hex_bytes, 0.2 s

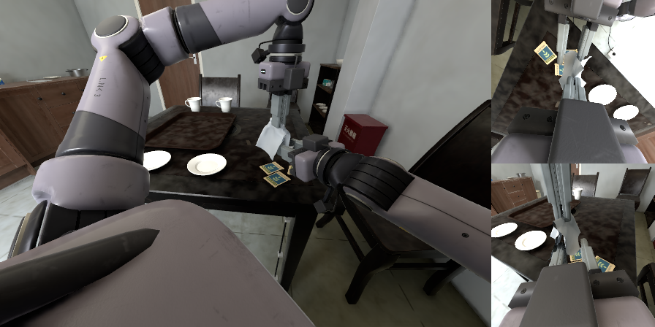R 104 195 368, -35 21 91, 91 -14 39, 30. L 79 137 393, 0 100 0, -92 1 -39, 2. Camera 1080, 0 55 84, 100 0 0

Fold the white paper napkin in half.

8608007EF7EF7ED79BC94800800800800800800F81
